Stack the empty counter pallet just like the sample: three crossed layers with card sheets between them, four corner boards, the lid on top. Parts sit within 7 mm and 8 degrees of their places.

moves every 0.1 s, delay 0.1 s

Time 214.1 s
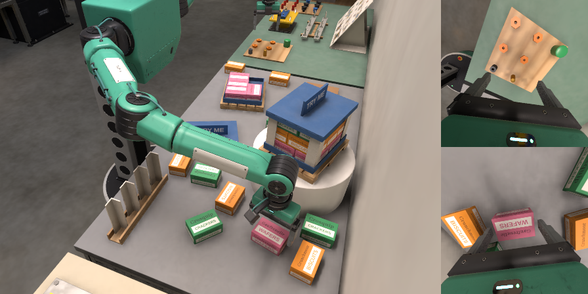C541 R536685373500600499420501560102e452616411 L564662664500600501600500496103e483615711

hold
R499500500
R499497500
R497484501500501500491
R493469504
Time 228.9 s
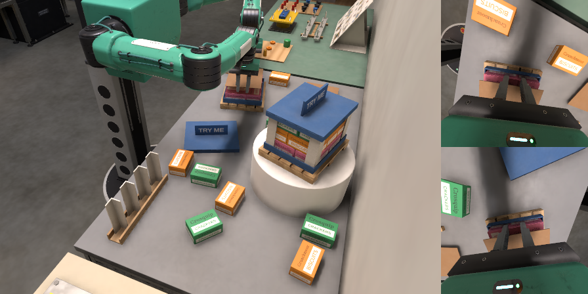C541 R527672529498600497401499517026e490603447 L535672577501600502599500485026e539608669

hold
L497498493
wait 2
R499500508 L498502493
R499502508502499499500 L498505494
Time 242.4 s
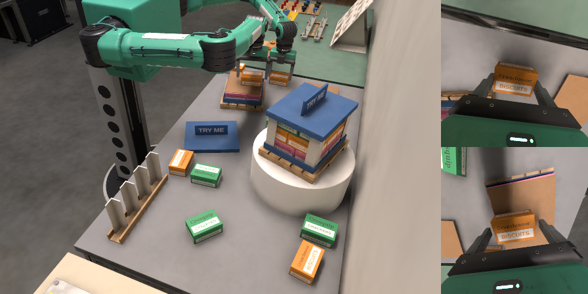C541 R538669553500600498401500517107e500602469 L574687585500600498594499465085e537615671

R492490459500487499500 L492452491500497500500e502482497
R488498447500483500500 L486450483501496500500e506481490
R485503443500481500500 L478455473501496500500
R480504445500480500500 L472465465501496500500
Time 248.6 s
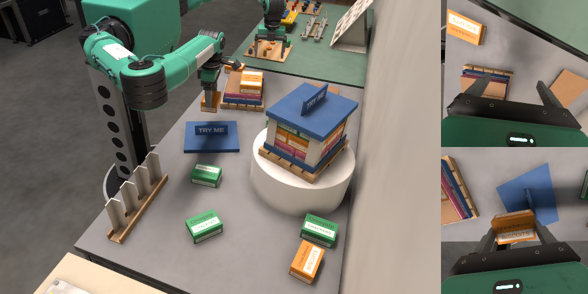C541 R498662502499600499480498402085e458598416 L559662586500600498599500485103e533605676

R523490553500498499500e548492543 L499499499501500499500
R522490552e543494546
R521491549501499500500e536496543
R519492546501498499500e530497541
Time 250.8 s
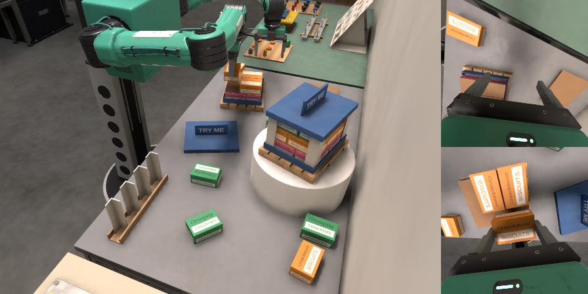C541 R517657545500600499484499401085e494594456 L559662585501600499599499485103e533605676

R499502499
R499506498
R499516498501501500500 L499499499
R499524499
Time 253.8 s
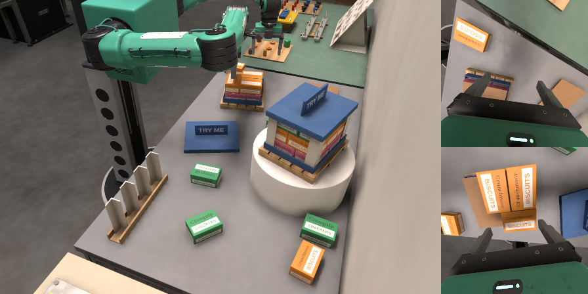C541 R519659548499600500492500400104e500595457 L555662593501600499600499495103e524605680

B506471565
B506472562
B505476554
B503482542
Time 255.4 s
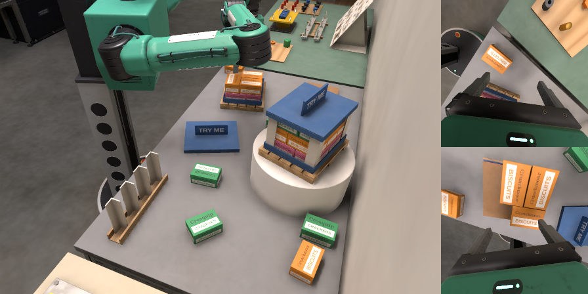C541 R517655551500600500518500402104e523593461 L537661611501600499599499512106e485605689

R495478445 L469528500501530500500
R495478443e476491444 L474526500500526500500
R495478442e471491444 L481522499500519500500
R495478442e467494445 L488517499500512500500
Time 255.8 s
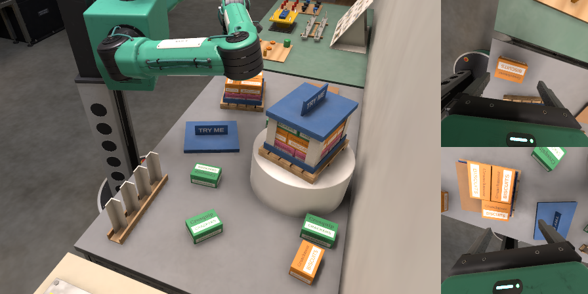C541 R515646527500600500518500402104e515590437 L525673612501600499596499471106e479610693

R495478442 L494511499
R495478444 L498506500500501500500
R495481449499500500500
R496483456
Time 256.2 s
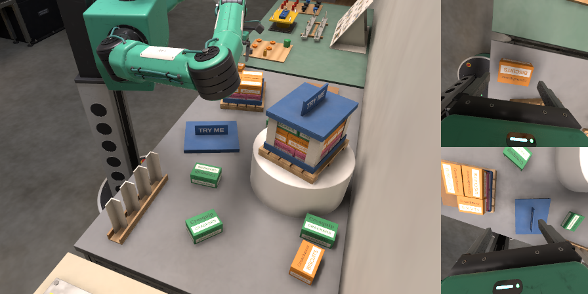C541 R513636503499600501518501402104e499589414 L523678612501600499593499464106e477612694

R497485463e470501473
R497488471e475499479
R498493484e487501489
R499497494
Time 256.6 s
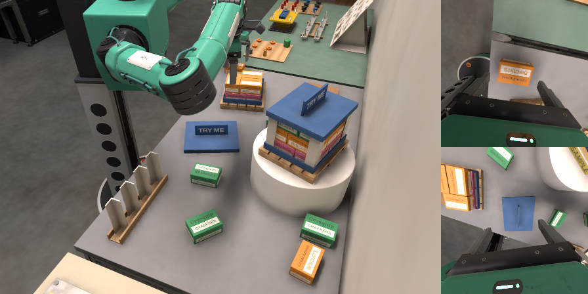C541 R511631488499600501518501402104e485589401 L523677612501600499593499464106e477612694

hold
hold
hold
hold
L499508499500500500495
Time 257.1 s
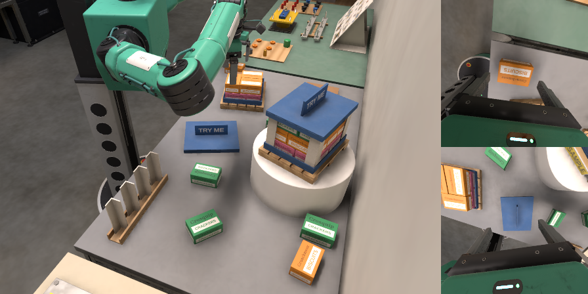C541 R512630488499600500518500402104e484590400 L523678612501600499593499464106e477612694

L500517498e507502496
L500520498
R499500500 L500517499501500500500
L499514500
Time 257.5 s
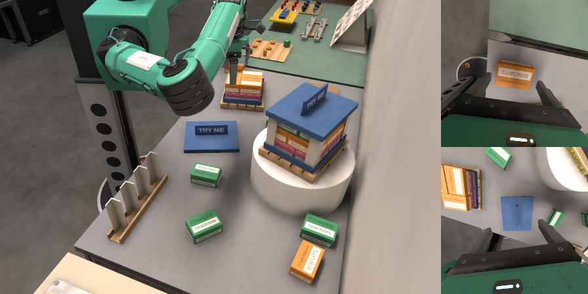C541 R512630488499600500518500402104e484590400 L523684611501600499593499464101e479613693

L499510500
L499505500
hold
hold
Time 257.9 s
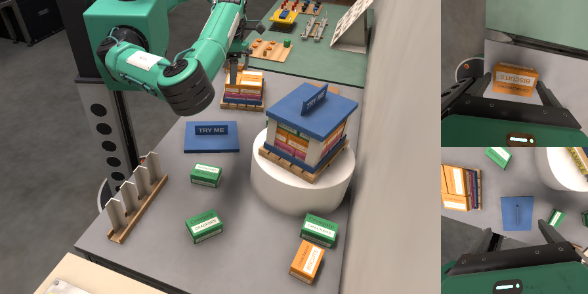C541 R511631488499600500518500402104e484590400 L523689611500600500593500464101e480615692

R499499500500500500503 L499499500500500500477
hold
hold
hold
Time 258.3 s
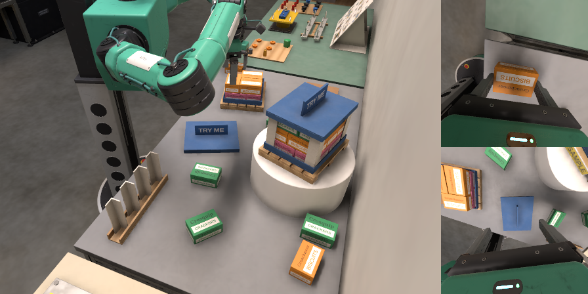C541 R512631488499600500518500402107e484590400 L523689611500600500593500464087e480615692

R499499498 L499497499
R499494491500501499500 L501486495500500500492
R499490481500502499500 L503473489
R498500466500505500500 L508466475500497500500
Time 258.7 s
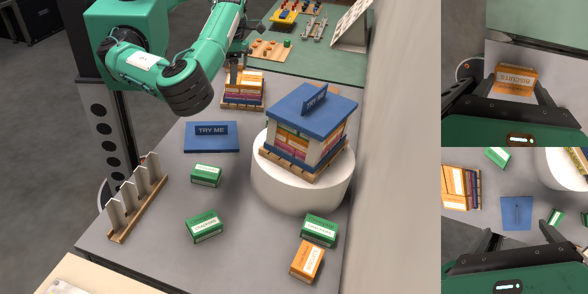C541 R512630486500600500517500401107e483590399 L523686611500600500593500464085e480614692

R498513453500508500500 L514466462500494500500
R499521446500509500500e452522471 L519467454500493500500e546485469
R498524445500510500500e449522474 L520467452500493500500
R497524446500510500500e450523479 L518470454500494499500
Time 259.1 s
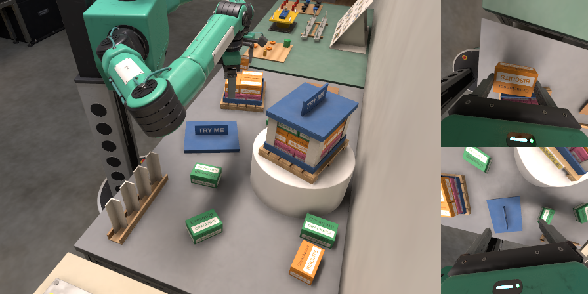C541 R511634468500600500507500400107e466597388 L529672596500600500596500471085e495609683

R498524447499510500500e452521483 L517473457499494499500
R499523447499510500500e455517488 L514478464499494500500
R500523448499510500500e458514491 L512482470499495500500
R502523447500510499500 L510488476500497499500
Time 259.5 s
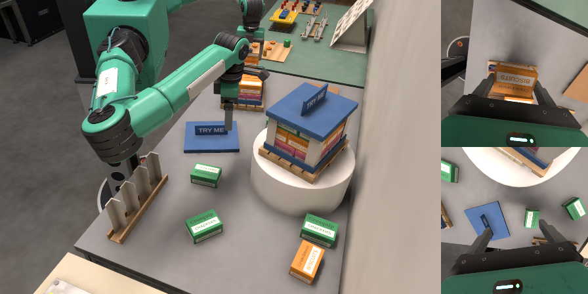C541 R510645444499600500492500400107e444606381 L537660577500600499598500481085e510602667

R504523447500510499500 L507493482500498499500
R506522446499510500500 L503498491
R510520447499510500500 L501501499
R514519448499510499500 L500502502
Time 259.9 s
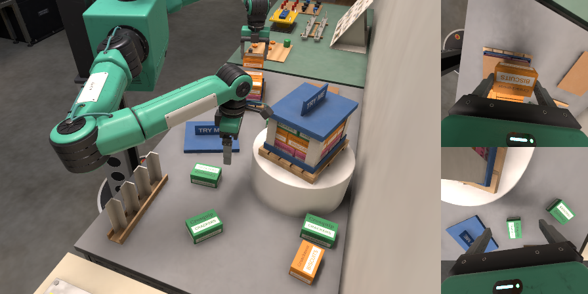C541 R512656419499600501477501403107e429611379 L540657568501600499599499484085e515600659

R518518448499510499500
R523516449499510500500
R528514451499510500500
R534511454499510499500 L499500501
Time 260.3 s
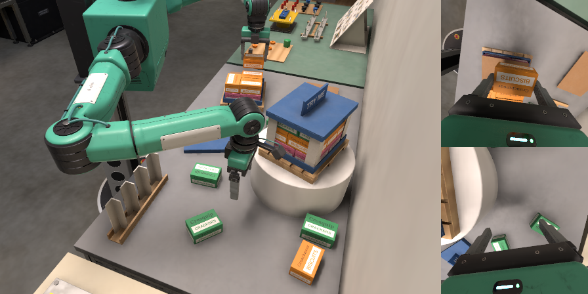C541 R519665396499600501462500408107e428612379 L540658568501600499599499484085e515601659

R539508457499510499500
R543505460500510499500e545495506 Le501501498
R545503463500510499500
R545502466499510499500
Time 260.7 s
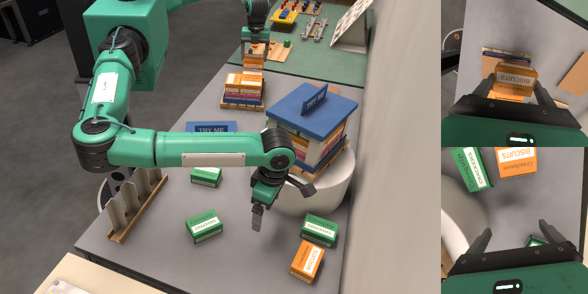C541 R534670375499600501448500414107e442611380 L540658568501600499599499484085e515601659

R541503469499509499500
R536503474499507499500
R530504479499506499500
R523505486499504499500
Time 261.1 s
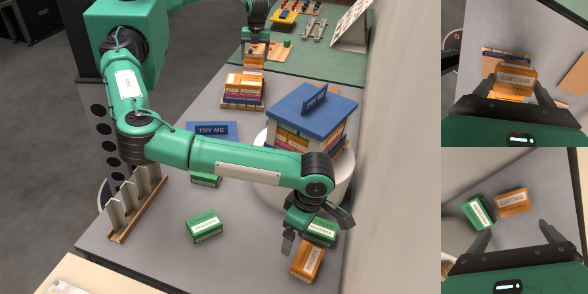C541 R551671360499600501437500422107e462610385 L540658568501600499599499484085e515601660

R516506491499503499500
R509504497
R503502501
R500501502
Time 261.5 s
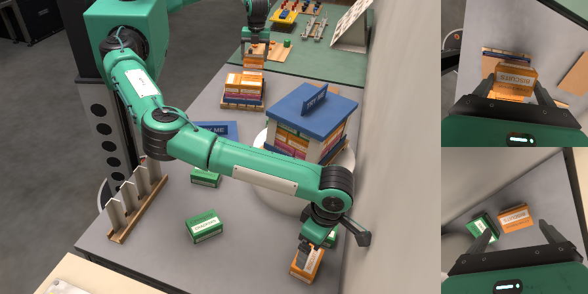C541 R558674355500600501433500425107e472612390 L540658568501600499599499484085e515601660

R500499502
hold
hold
hold
hold
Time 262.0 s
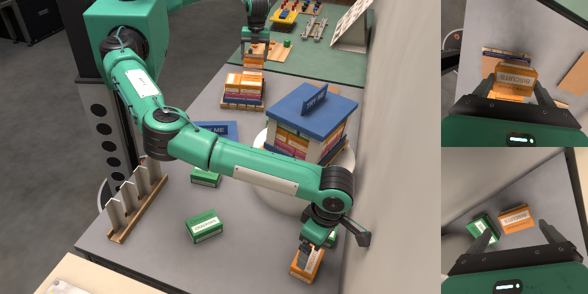C541 R559675355500600500434500425107e472612390 L540658568501600499599499484085e515601660

R499498502 L499499502
R500498503 L499499503
R499498503
hold
R499498501
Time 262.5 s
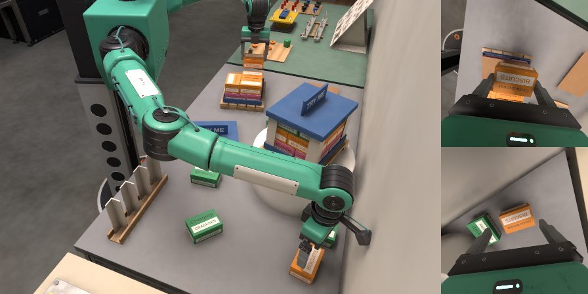C541 R559675355500600500433500425107e472612390 L540658569501600499599499484085e515601660

hold
R498500501 L499500500
R496505500 L499500499501499500500
R494511498500500501500 L498501498
R495516498 L499503499
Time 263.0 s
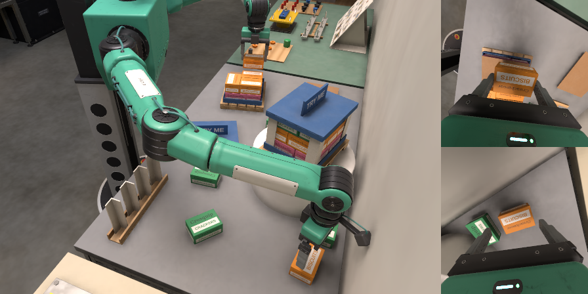C541 R558676355500600500434500425107e472613390 L540658568501600500599499485085e515601659

R497517500 L499508501500500501500
R498514502 L499517501
R499510502 L499524500
L499521499
